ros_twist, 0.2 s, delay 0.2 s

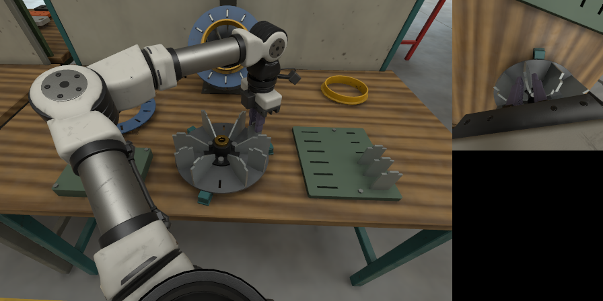R 684 -223 91, 1 0 -100, -97 -23 -1, 19. Base. Camera 247 -21 500, 66 -18 -73, -26 -97 0

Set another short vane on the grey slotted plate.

twist: {linear: {x: -0.075, y: -0.138, z: 0.071}, angular: {x: 0.00, y: 0.01, z: -0.27}}
gripper: {position: 0.019}
cmd_vel: {linear: {x: 0.000, y: 0.000}, angular: {z: 0.00}}
